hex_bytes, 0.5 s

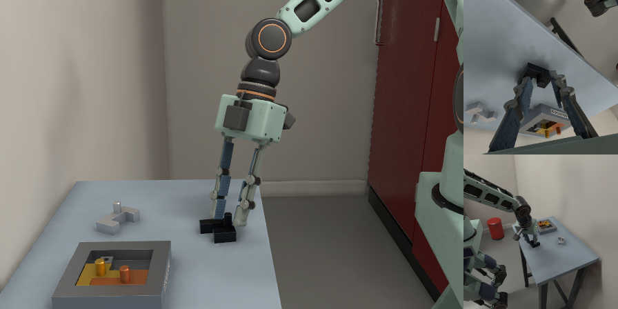R -4 364 769, -22 93 -31, 81 0 -59, 34. Camera 408, 0 33 94, 100 0 0

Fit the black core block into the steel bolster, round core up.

800800800800800800FF8
